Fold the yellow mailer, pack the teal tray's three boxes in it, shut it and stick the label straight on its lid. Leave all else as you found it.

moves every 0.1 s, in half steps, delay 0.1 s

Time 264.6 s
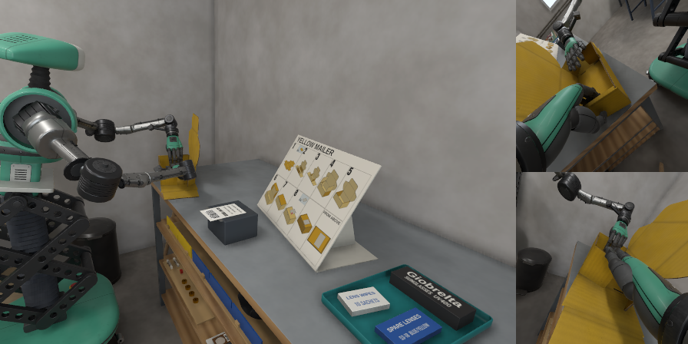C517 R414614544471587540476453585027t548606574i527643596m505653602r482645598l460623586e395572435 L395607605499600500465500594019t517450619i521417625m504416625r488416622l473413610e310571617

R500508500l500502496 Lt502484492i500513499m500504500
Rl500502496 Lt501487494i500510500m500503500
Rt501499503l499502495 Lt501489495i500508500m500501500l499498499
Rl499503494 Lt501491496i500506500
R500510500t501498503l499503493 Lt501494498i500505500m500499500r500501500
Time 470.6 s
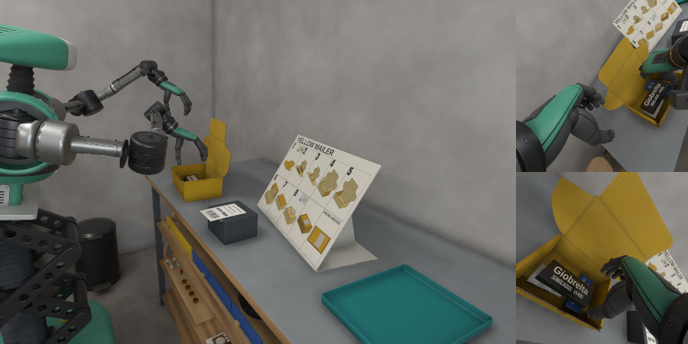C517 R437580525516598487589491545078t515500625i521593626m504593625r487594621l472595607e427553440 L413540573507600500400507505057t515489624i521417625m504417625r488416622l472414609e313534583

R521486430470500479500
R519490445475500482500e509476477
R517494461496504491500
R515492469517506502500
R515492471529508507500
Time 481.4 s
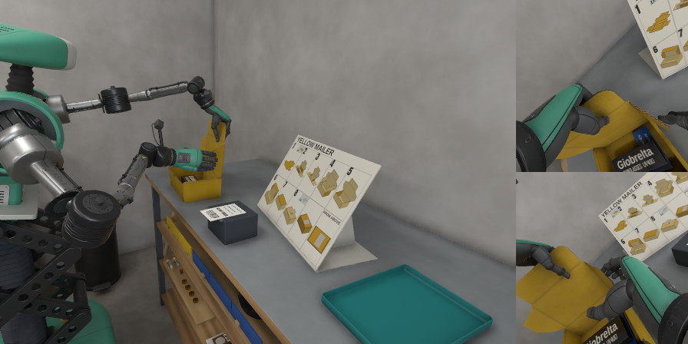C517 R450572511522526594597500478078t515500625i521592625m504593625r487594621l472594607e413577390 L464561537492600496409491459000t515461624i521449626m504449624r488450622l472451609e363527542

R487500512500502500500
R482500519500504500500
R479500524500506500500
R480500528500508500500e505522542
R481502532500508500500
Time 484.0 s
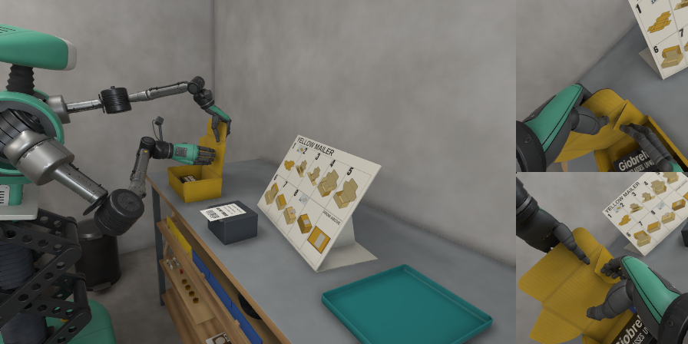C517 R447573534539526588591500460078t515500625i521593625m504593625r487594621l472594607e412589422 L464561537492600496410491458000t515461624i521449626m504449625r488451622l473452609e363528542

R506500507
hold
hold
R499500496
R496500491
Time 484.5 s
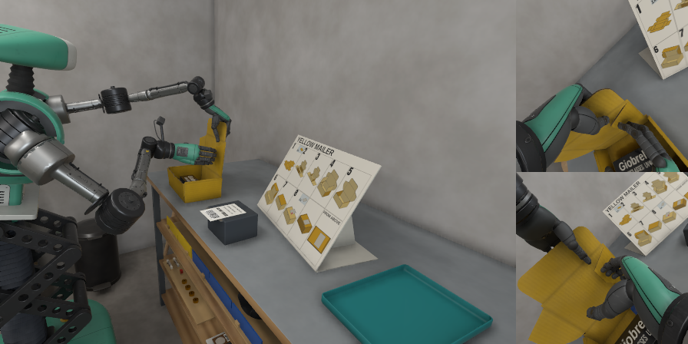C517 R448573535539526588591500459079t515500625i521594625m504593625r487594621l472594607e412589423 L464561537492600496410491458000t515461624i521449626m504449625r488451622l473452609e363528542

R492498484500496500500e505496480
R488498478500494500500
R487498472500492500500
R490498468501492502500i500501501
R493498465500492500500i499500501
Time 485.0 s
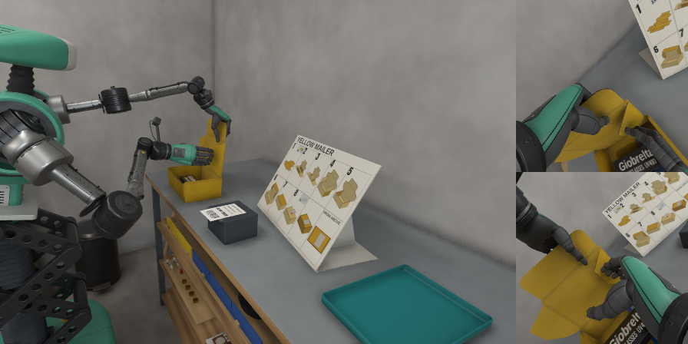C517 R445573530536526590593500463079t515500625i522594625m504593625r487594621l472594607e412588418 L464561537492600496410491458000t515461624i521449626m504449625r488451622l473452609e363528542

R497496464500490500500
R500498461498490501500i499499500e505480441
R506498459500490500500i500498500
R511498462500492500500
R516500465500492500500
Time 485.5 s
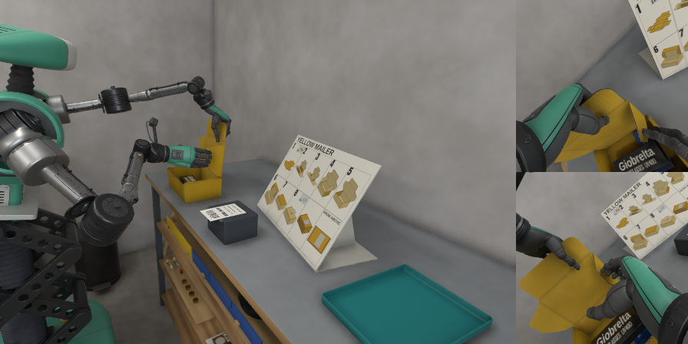C517 R444572520528526592596500471079t515500625i521593626m504593625r487594621l472594607e413585404 L464561537492600496410491458000t515461624i521449626m504449625r488451622l473452609e363528542

R519498470500492500500
R520502474500494500500
R519500478500494500500 Lm500504498r500505497
R518500481500494500500
R516500483500496500500e502478475
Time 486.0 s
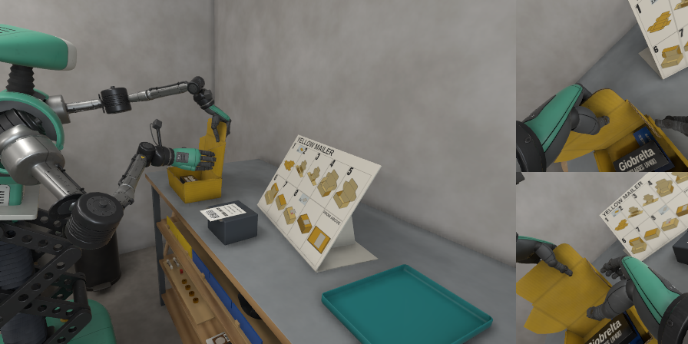C517 R449572513522526594597500477078t515500625i521593626m504593625r487594621l472594607e413580392 L464561537492600496410491458000t515461624i521449626m504449625r488451621l473452609e363528542

R513502488
R509500494500498500500
hold
R502500499
hold
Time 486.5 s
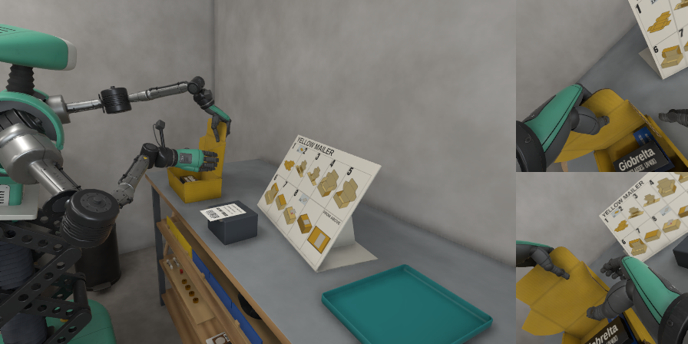C517 R451572511520526594598500479078t515500625i521593626m504593625r487594621l472594607e413576388 L464561537492600496410491458000t515461624i521449626m504449625r487451621l473452609e363528542

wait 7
Rt500504500i500497500m500495500r500494500l501496502 L502500499t502479491i498514494m500502499r501503499l501502499
Ri500491500 L502498499t500498500i500501500m500501500r500501500l500501500
Rt500504500i500497500m500495500r500495500 Lt500501500i500499500m500499500r500499500l500499500
Rt500504500i500497500m500495500r500495500l500496501 L499498498t500501500i501498500m500498500r500498500l500498500
Rt500504500i500498500 Lt500501499i500498500m500497500r500497500
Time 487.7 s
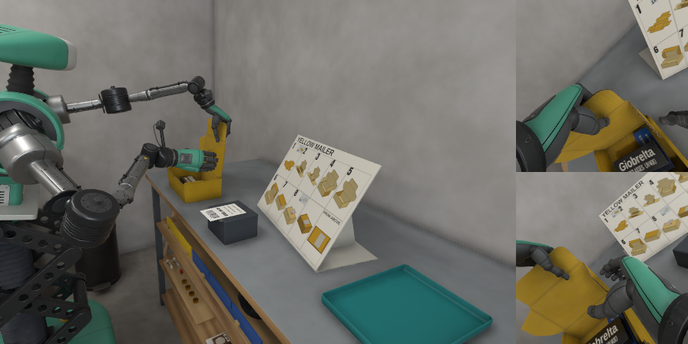C517 R451572511520526594598500479069t515504625i521587626m504589625r487589621l473591609e413576388 L464561537492600496410491458000t515463625i521448626m504449625r487450622l472452609e363528542

Rt500504500 L498498501t500501499i500497500m500497500r500497500l500497500
Rt500502500i500501500 L492492510t500507500i500489500m500492500r500492499l500487501
Rt500508500i500497500m500497500 L485488521t500512500i500486499m500487500r500486500l499484501
R500496500498500501500t500501500i500500499m500499500 L474482534t500516500i500483499m500486500r500483500l500482500
R504494499494498502500t500508500i500495500m500498500 L464478544t500517500i500483500m500484501r500482501l500484500e470490551
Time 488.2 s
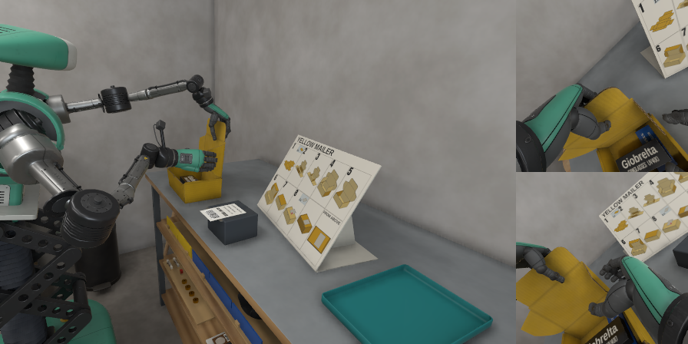C517 R451572511520526594598500479058t515511625i521585626m504584626r487585621l473587609e413576388 L462559539492600496410491458021t515472624i521436625m504437625r487438621l472437610e361527544

R507490496490498503500t500498500i500501500m500501500 L455478559501498498500t500518500i500483500m500483500r500481500l501481500
R511488493488496501500 L450480571501496498500t500518500i500483500m500481500r501485501l501482500
R513484493484494502500i500502500 L447484576501496498500t500515500i500485500m500482500r500483500l501485498
R516480492482494503500 L447484576503496497500t500508500r500488500l501492498e443498560
R518478491478494504500 L449488573505496497500l500494498
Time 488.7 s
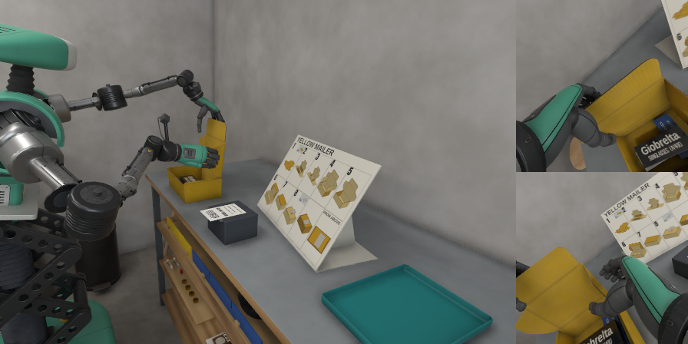C517 R453570510517535592598500482059t515510625i521585626m504584625r487585621l473587609e415572387 L451555554494600497410494456070t515496624i521411626m504412625r488414622l472411609e350526560

R520476489476494504500 L454490570508496498500
R520474489474492505500 L462498560517500502500
R520476491474492505500 L468506545526506506500
R517478495474492503500 L473512538531508508500
R514482498475492500500 L472516534531506508500
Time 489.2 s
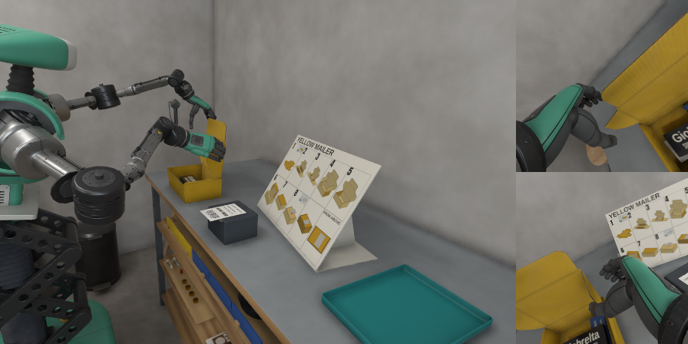C517 R459565507509556582599500489060t515510625i521585626m504584625r487585621l473587609e419563388 L439554572494599513410501456078t515500624i521407626m504407625r487406622l472405607e339526570

R513482501475490498500 L473520532531506508500e479494514
R510482499476488496500e515478517 L474522527531506508500
R510482499476488494500 L477524524531508508500
R510480499478488493500 L482520519531508508500
R509486502478488493500 L487524514531506508500
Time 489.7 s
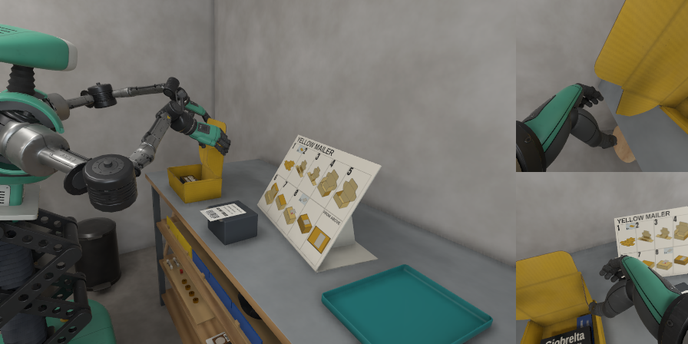C517 R462561506504572569600496499060t515510625i521585626m504584625r487585621l473587609e423558393 L433559581489591540407505462078t515500624i521407626m504407625r487406622l472405607e333525574

R509486502478488493500 L492518508526506506500
R509484502476488494500 L495514503512502499500
R509482502476488494500 L495508503494496491500
R507482502478488493500 L497504503481494484500
R507484502478488493500 L497504503477492481500
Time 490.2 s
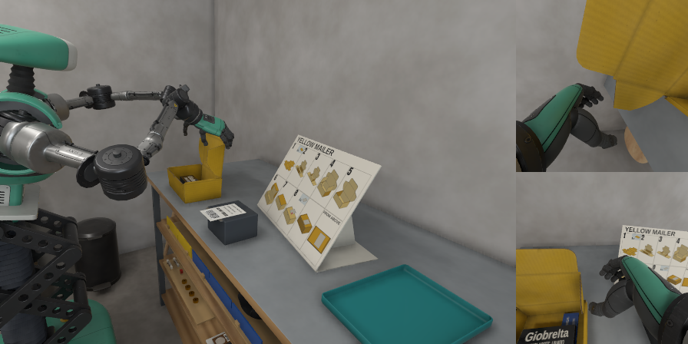C517 R464557506501585552599491512060t515510625i521585626m504584625r487585621l473587609e427554399 L431563583490586549407510464078t515500624i521407626m504407625r487406622l472405607e332527575

R505486503476488494500 L496506501474492480500
R507486502476488494500 L497506503472492480500
R507486502478488493500 L497504503475492482500
R507488502478490493500 L497504503475492482500
R507488502478490493500 L498502501475492482500
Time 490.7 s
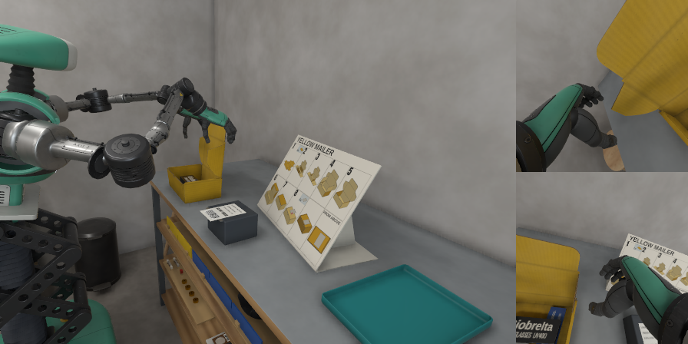C517 R466554506502594534596489524060t515510625i521585626m504584625r487585621l473587609e429550406 L431564583503596528413517454078t515500624i521407626m504407625r487406622l472405607e325531579

R505488503478488493500 L498502501475492482500e474510511
R505488505478488493500 L496502501474492480500
R505490505476488494500 L496502501474492480500
R505492505476488494500e502474524 L496504501475492482500
R505492505478488493500 L498504501475492482500
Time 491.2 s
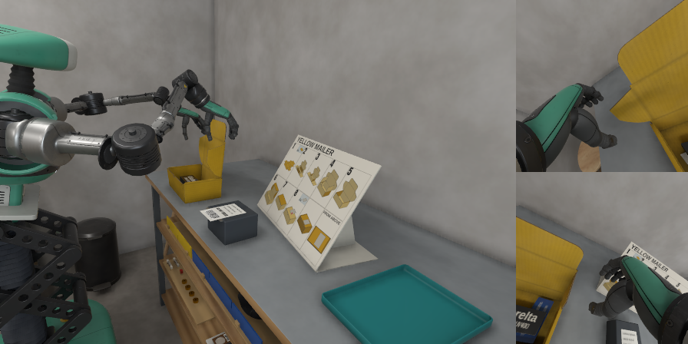C517 R468552506505599514593491537060t515510625i521585626m504584625r487585621l473587609e430545414 L431565582519598507420520444078t515500624i521407626m504407625r487406622l472405607e319535582

R507492502478488493500 L498504501475492482500
R507494504478488493500 L498506501475492482500
R508494506478488493500 L496504501474492480500
R506496509478488493500 L496506499474492480500
R507498511481490497500 L496504499475492482500
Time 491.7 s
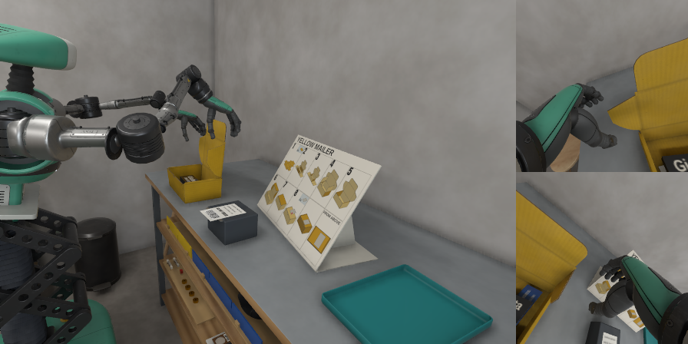C517 R470550506509599496588494547060t515510625i521585626m504584625r487585621l473587609e431539420 L431566582534593489426519435078t515500624i521407626m504407625r487406622l472405607e312539584

R505498513485494500500 L498504499475492482500
R498500532496500507500 L499506498475492482500
R491500554506506515500 L498508501474492480500
R485500570511508518500 L498508501474492480500
R480502575510508516500 L498508499475492482500e478512502
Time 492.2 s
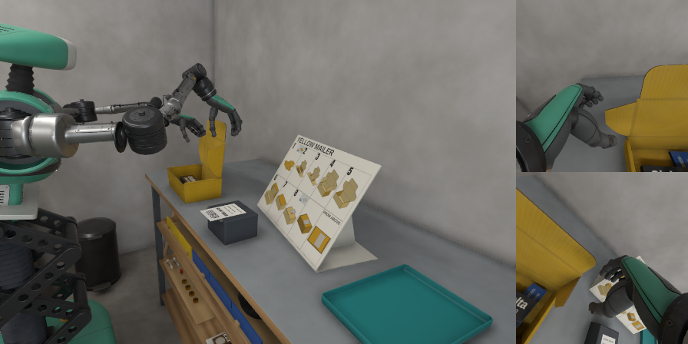C517 R469550515503599489587503549060t515510625i521585626m504584625r487585621l473587609e430536431 L431568581553580470435515425078t515500624i521407626m504407625r487406622l472405607e306544584

R477504572510508514500 L499508496475492482500
R474504569510508514500 L499508496475492482500
R472508567 L499510496474492480500
R468512566 L500510494474492480500
R465516565502500499500e477492547 L499512496475492482500
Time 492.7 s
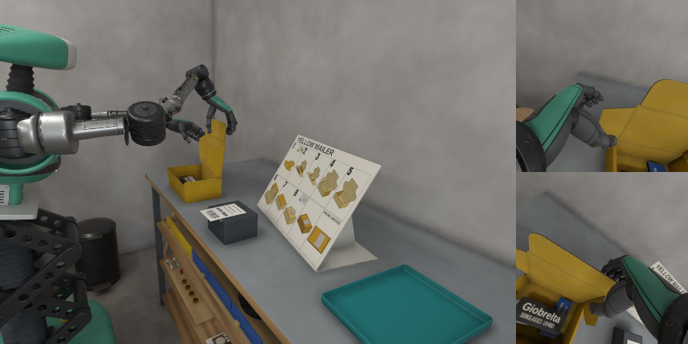C517 R462552534492600495589509545060t515510625i521585626m504584625r487585621l473587609e425535447 L431569579567561458443507418078t515500624i521407626m504407625r487406622l472405607e300549584

R465516563 L500512494475492482500
R468516558 L502514491477494477500
R470518553 L503520487481494474500
R478516543 L504520484484496477500
R484514533 L506516482487496481500
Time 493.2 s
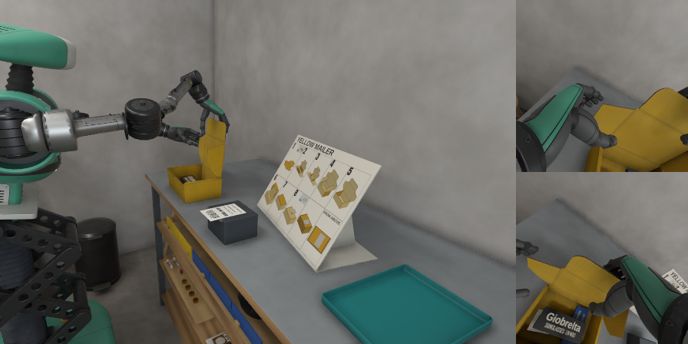C517 R454557549492600496589509545060t515510625i521585626m504584625r487585621l473587609e418533460 L432572577580537453449501414078t515500624i521407626m504407625r487406622l472405607e297557583

R487510522 L507512486492498484500
R491508515 L504510491495498487500
R496504507 L501504496
hold
hold
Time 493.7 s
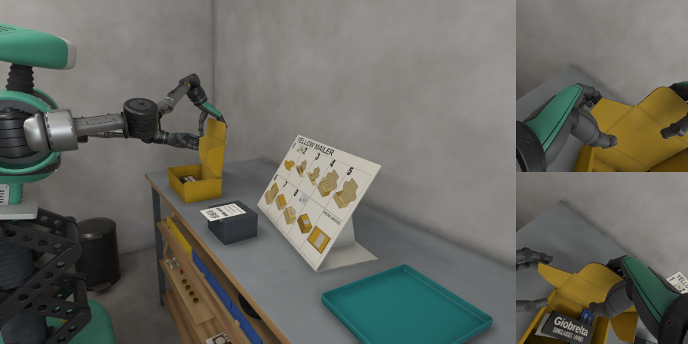C517 R452559554492600496589509545060t515510625i521585626m504584625r487585621l473587609e414534465 L434575574584526452450501413078t515500624i521407626m504407625r487406622l472405607e297566580

hold
L500500500
Le501494504
hold
hold
hold
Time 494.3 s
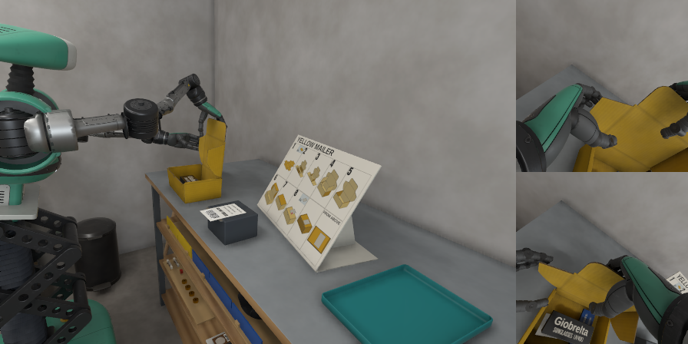C517 R452559554492600496589509545060t515510625i521585626m504584625r487585621l473587609e414534465 L434575574584526452450501413078t515500624i521407626m504407625r487406622l472405607e297566580

R500502500500494500500
R501508502498490501500
R502510501499486502500
R502508501499486502500
R502504499
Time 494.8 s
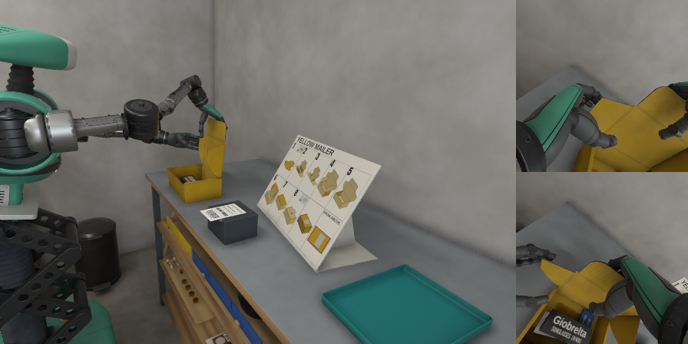C517 R452560554492599495586510550060t515510625i521585626m504584625r487585621l473587609e415534465 L434575574584526452450501413078t515500624i521407626m504407625r487406622l472405607e297566580

R500502500
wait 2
Rt500502500i500498500m500497500r500497500l500498500
Rt500505500i500496500m500495500r500495500l500496500
Ri500496500m500495500r500495500l500496500
Rt500504500i500495500m500495500r500495500l500496500
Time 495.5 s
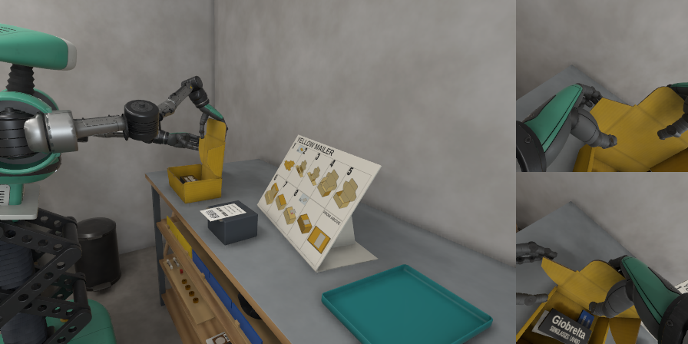C517 R452561554491599494584511553056t515512625i521583626m504582626r487582621l473585610e415535465 L434575574584526452450501413078t515500624i521407626m504407625r487406622l472405607e297566580

Rt500504500i500495500m500495500r500495500l500496500
Ri500495500m500495500r500495500
Rt499504500i500494500m500495500r500495500l499497500
Rt499504500i500494500m500495500r500495500l499497500
Rt500504500i500494500m500495500r500495500l500496500
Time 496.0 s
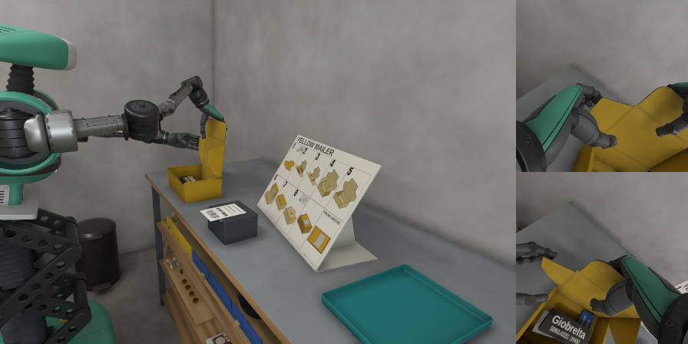C517 R452561554491599494584511553042t515517625i521575626m504574626r487575621l473579609e415535465 L434575574584526452450501413078t515500624i521407626m504407625r487406622l472405607e297566580

Rt500505500i500494500m500495500r500495500l500496500
Rt500505500i500494500m500495500r500495500l500496500
Rt500505500i500494500m500495500r500495500l500496500
Rt500505500i500494500m500494500r500495500l500496500
Rt500506500i500494500m500494500r500495500l500495500
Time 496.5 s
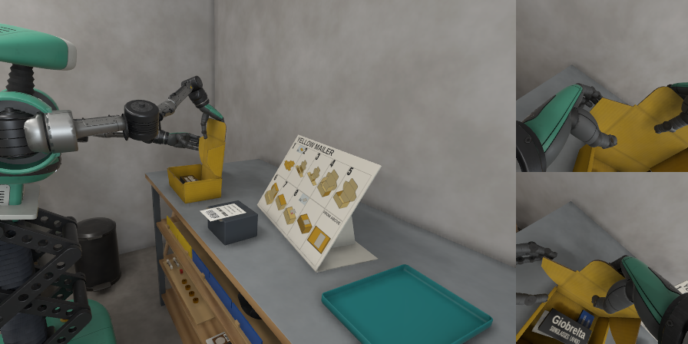C517 R452561554491599494584511553027t515524625i521566626m504566626r487567621l472573609e415535465 L434575574584526452450501413078t515500624i521407626m504407625r487406622l472405607e297566580

Rt500506500i500494500m500494500r500495500l500495500
Rt500506500i500494500m500494500r500495500l500495500
Rt500506500i500494500m500494500r500495500l500494500
Rt500506500i500493500m500494500r500495500l500494500
Rt500506500i500494500m500494500r500495500l500494500
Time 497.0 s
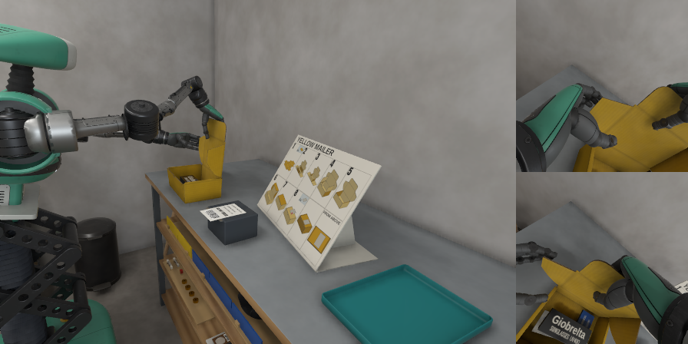C517 R452561554491599494584511553009t515533625i521557626m504557626r487559622l472565610e415535465 L434575574584526452450501413078t515500624i521407626m504407625r487406622l472405607e297566580

Rt500506499r500495500l500494500
Ri500497499r500495500l500494500
Rt501515494i499490496m500496497r500493500l500490500
Rt503528487i499483492m500492495l500491500
Rt505539478i498479489m501490493
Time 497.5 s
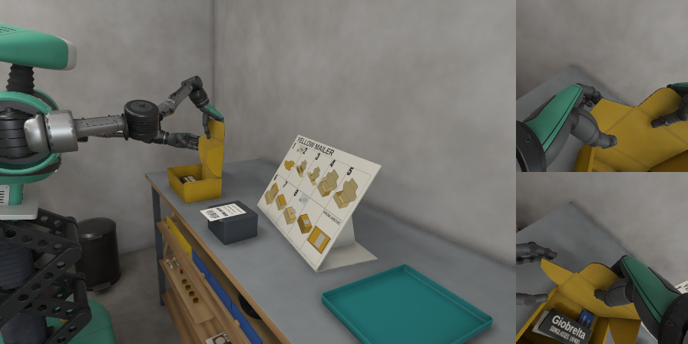C517 R452561554491599494584511553000t515537625i521551626m504551626r487551622l472555610e415535465 L434575574584526452450501413078t515500624i521407626m504407625r487406622l472405607e297566580

Rm501492495r501494497
Ri501479490m501491496r502493497
Ri498478489
Rt505537480
hold
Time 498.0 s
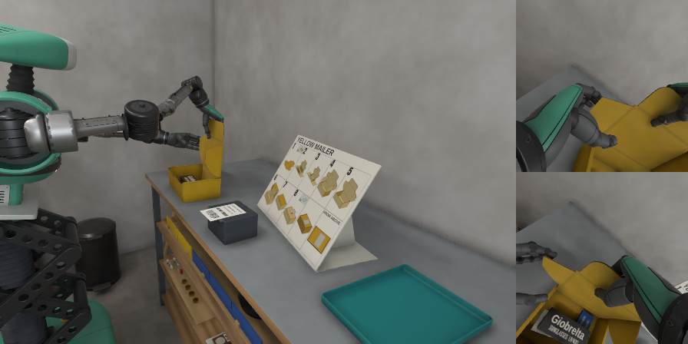C517 R452561554491599494584510553000t516539624i521551626m505550625r488549622l472549610e415535465 L434575574584526452450501413078t515500624i521407626m504407625r487406622l472405607e297566580

hold
hold
hold
R498500501 L491498496
R498502499 L482496494
R498502499 L477496491
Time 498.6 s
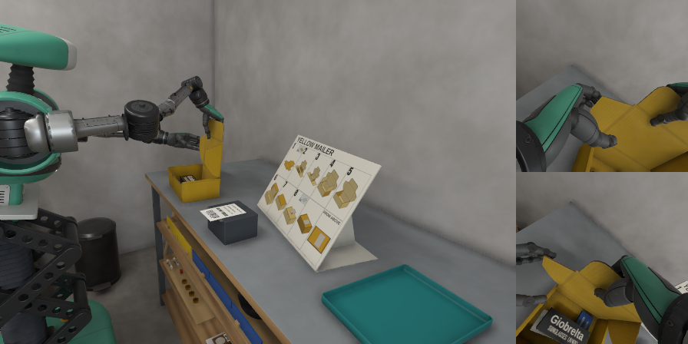C517 R452561554491599494584510553000t516539624i522551626m505550625r488549622l472549610e415535465 L433575574584526452450501413078t515500624i521407626m504407625r487406622l472405607e296566580

L479498489
L479498485498498501500
L479498483498494501500
L478498479500492500500
L479498476500492500500
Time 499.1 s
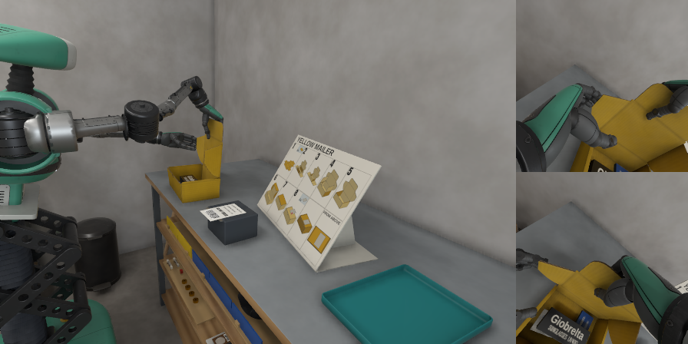C517 R452561554491599494584510553000t516539624i522551626m505550625r488548622l472549610e415535464 L427574571585526454453500412079t515500624i521406625m504406625r487406622l472405607e291566580

Rt504537480r501493496 L480496472500492500500
R502502499l501498499 L484496469500490500500i499503500
L488496468500490500500
L491494465499490498500e505514495
L494496462499490498500i500503500m500501500
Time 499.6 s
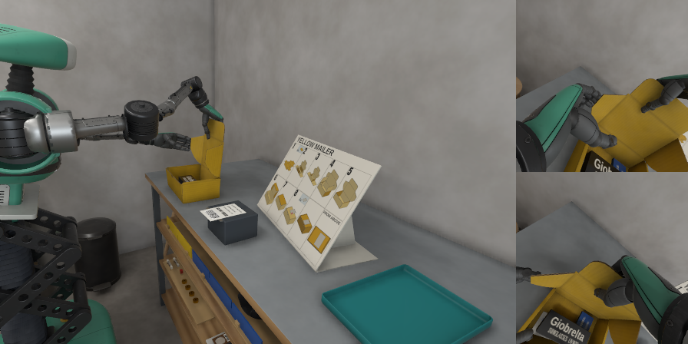C517 R452561554491599494584511554000t516538624i522550626m505550625r487549622l473548609e415535465 L423573564589526462461501408079t515500624i521406625m504406625r487406622l472405607e288570578

L498498459500490500500
L502498460500490500500
L506498459500492500500i500503501
L511498462500494500500
L515498463500494500500i500504501
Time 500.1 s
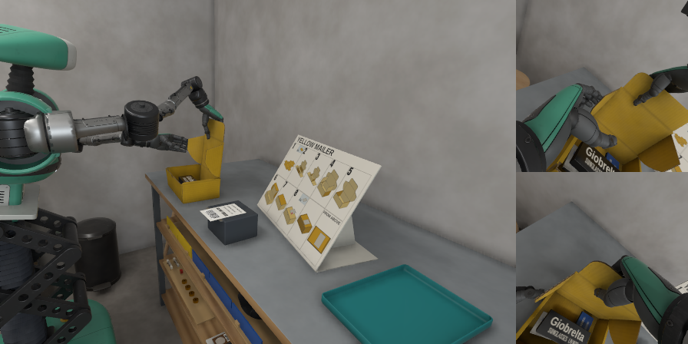C517 R452561554491599494584511554000t516538624i522550626m505550625r487549622l473548609e415535464 L423572555592526470468501405078t515500624i521406625m504407625r487406622l472405607e293576576

L520498466500492500500
L522500467500492500500e545522484
L525500471500494500500i501503500
L526500473500494500500i501502500
Rm500492496r502492495l502499499 L527500476500494500500
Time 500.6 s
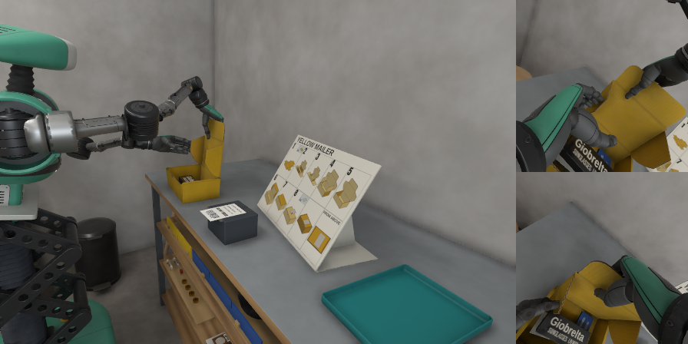C517 R452561554491599494584511554000t516538624i522550626m505550625r487549622l473548609e415535464 L428572547594525476475501403077t515500624i521408625m504407625r487406622l472405607e303582571

L528502480500494500500
L528502487500494500500
L527502491500494500500
Rr501493496 L521502494500494500500i500501501
L517500495
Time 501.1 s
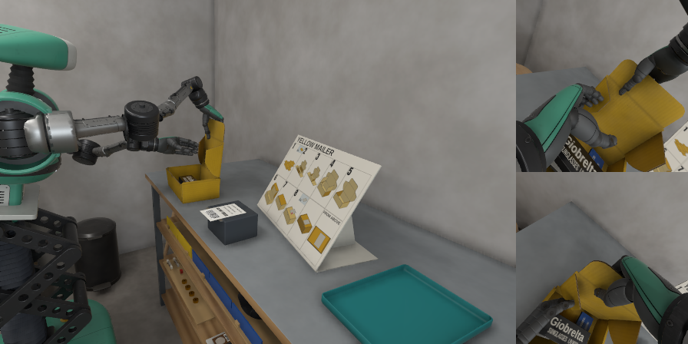C517 R452561554491599494584511554000t516539624i522550626m505550625r488549622l474548609e415535464 L434573543595525481481500402077t515500624i521408625m504407625r487406622l472405607e313587566

R498502501500500500500 L514500496500498500500
Rl500499500 L510502497
L506502498i500500499
hold
hold
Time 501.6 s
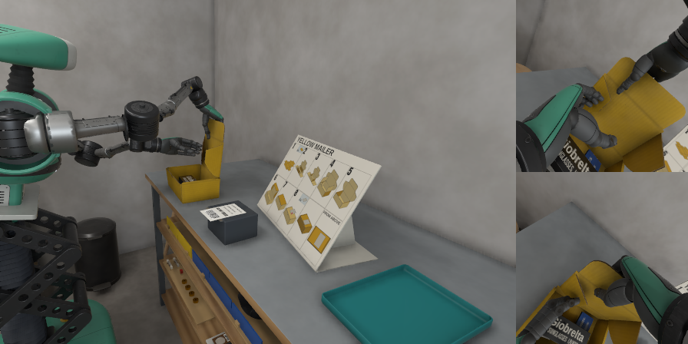C517 R452561554491599494584511554000t516539624i522550626m505550625r488549621l473548609e415535464 L437573543595525484483500401077t515500624i521408626m504407625r487406622l472405607e317588564

hold
hold
Li500499500
hold
L501500502
Le503494505
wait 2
L502500501500500500500
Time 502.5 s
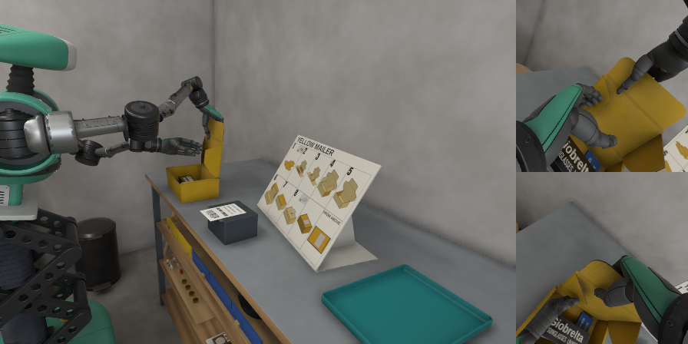C517 R452561554491599494584510554000t516539624i522550626m505550625r488549621l473548609e415536464 L437573543595525484483501401078t515500624i521407625m504407625r487406622l472405607e317587565

hold
L508500500500498500500
L512502499500496500500
L515502500
L513502501500498500500
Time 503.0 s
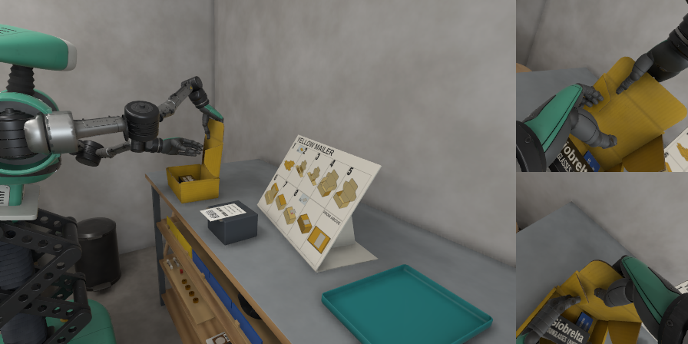C517 R452561554491599494584510554000t516539624i522550626m505550625r488549621l473548609e415536464 L439573543596525485484501401078t515500624i521407625m504407625r487406622l472405607e318587564

L511502501
L511502501i499499501
hold
hold
L494500500
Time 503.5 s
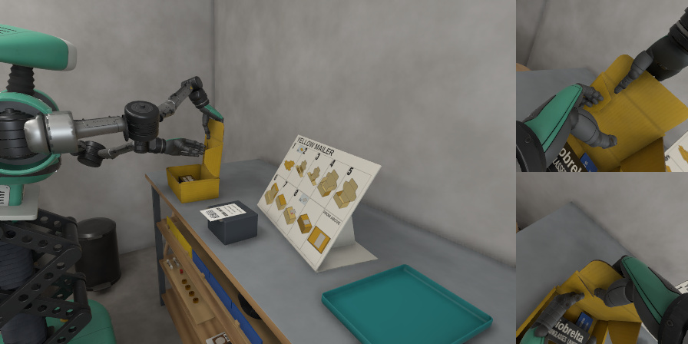C517 R452561554491599494584510554000t516539624i522551626m505550625r488549621l473548609e415536464 L441574543596525486485501401078t515500624i521407626m504407625r487406622l472405607e321588563

L487500499i500499499
L482498501500502500500
L476498502500506500500
L470496506500508500500
L467496509499508502500e461484525
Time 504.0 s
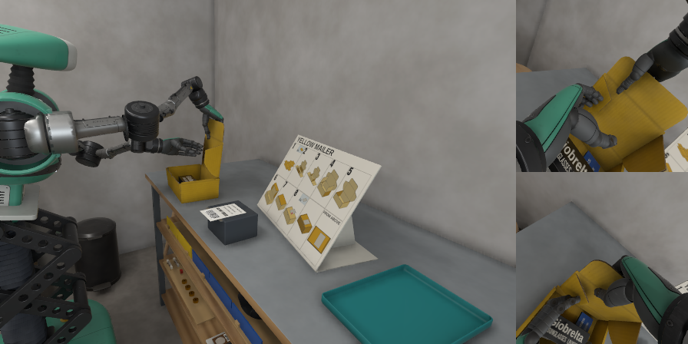C517 R452561554491599494584511554000t516539624i522550626m505550625r488549621l473548609e415536464 L438573543596525485485501401078t515500624i521407625m504407625r487406622l472405607e317588564

L468496510500508500500
L469496514500510500500
L472500518500510500500i501500500
L473498522500508500500
L473500524500508500500i500501500
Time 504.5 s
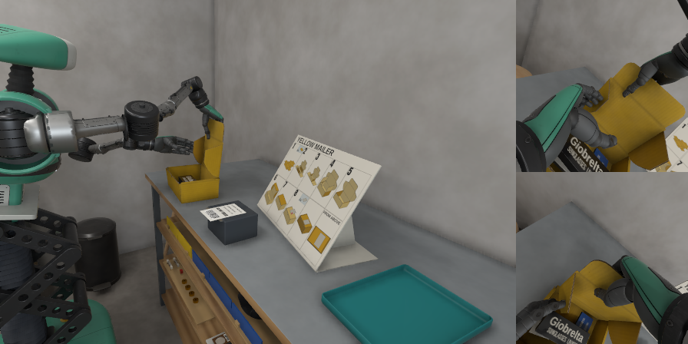C517 R452561554491599494584511554000t516539624i522550626m505550625r488549621l473548609e415535464 L430573545594526478477501403078t515500624i521406625m504407625r487406622l472405607e306584570

L473498524500506500500
L474500519
L475498515500498500500e472484511
Rm500493496l502499499 L473498509500496500500
L474496503500494500500
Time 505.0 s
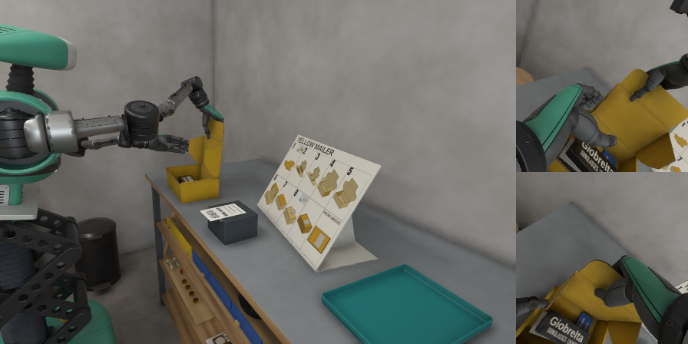C517 R452561554491599494584511554000t516539624i522550626m505550625r488549621l473548609e415535464 L422572551593526474473501404078t515500624i521406625m504407625r487406622l472405607e296579574

L478498493500494500500
Rl500501500 L486498485500496500500
L493498487
L498500494
hold
